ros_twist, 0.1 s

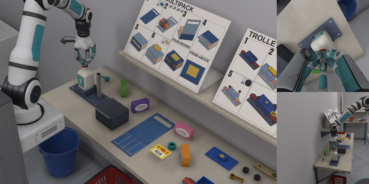R 549 213 189, 0 0 -100, 100 -7 0, 11, tips 0 -13 146, 13 -3 146, 8 12 146, -8 12 146, -13 -3 146. Base. Camera -532 -1069 1238, 61 52 -59, 67 -74 4

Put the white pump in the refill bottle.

twist: {linear: {x: 0.001, y: 0.001, z: -0.017}, angular: {x: 0.00, y: 0.00, z: 0.00}}
gripper: {position: 0.000}
thumb: {thumb_x: 0.000, thumb_y: 0.000, thumb_z: 0.000}
index: {index_x: 0.000, index_y: 0.000, index_z: 0.000}
middle: {middle_x: 0.000, middle_y: 0.000, middle_z: 0.000}
ring: {ring_x: 0.000, ring_y: 0.000, ring_z: 0.000}
little: {little_x: 0.000, little_y: 0.000, little_z: 0.000}
cmd_vel: {linear: {x: 0.000, y: 0.000}, angular: {z: 0.00}}
